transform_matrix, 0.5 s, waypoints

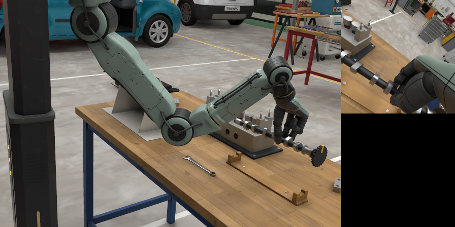R 632 -265 1038, -9 -2 -100, 98 18 -9, 11, tips 20 41 148, 31 71 150, 9 71 150, -13 52 67. Base. Camera -232 -1195 1549, 41 84 -35, 91 -42 7
matrix: -0.177 0.980 -0.091 0.632 0.984 0.176 -0.019 -0.265 -0.003 -0.093 -0.996 1.038; gripper: 0.011; thumb: 0.020 0.041 0.148; index: 0.031 0.071 0.150; middle: 0.009 0.071 0.150; ring: -0.013 0.052 0.067
base: 0.000 0.000 0.000

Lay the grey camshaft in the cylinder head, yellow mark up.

matrix: -0.177 0.980 -0.094 0.653 0.984 0.176 -0.016 -0.193 0.001 -0.096 -0.995 1.082; gripper: 0.000; thumb: 0.025 0.078 0.131; index: 0.027 0.049 0.141; middle: 0.007 0.052 0.141
